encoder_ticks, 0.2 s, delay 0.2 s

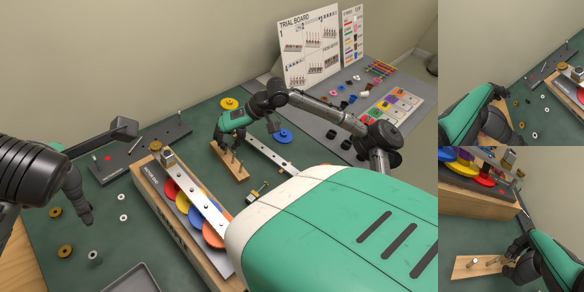R joints 108 65 -67 114 99 -72 -3, 537 -170 69, 0 0 -100, 61 79 0, 13, tips 14 28 124, 21 55 125, 4 56 125, -10 40 66, -22 40 59. L joints 121 53 -46 110 81 -115 49, 498 222 247, 0 0 -100, -100 0 0, 96, tips 15 12 123, 21 -106 124, 4 -106 125, -13 -107 122, -28 -104 102. Torso joints 80. Base. Camera 201 189 621, 48 -46 -75, -62 -78 8
3280,2793,1290,3342,3173,1225,2014,13,14,28,124,21,55,125,4,56,125,-10,40,66,-22,40,59,3430,2655,1523,3301,2975,738,2602,96,15,12,123,21,-106,124,4,-106,125,-13,-107,122,-28,-104,102,80,0,0,2048

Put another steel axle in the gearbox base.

3280,2793,1290,3342,3174,1225,2014,9,14,34,125,21,55,125,4,55,125,-10,40,66,-21,40,59,3430,2655,1523,3301,2975,738,2602,96,15,12,123,21,-106,124,4,-106,125,-13,-107,122,-28,-104,102,80,0,0,2048
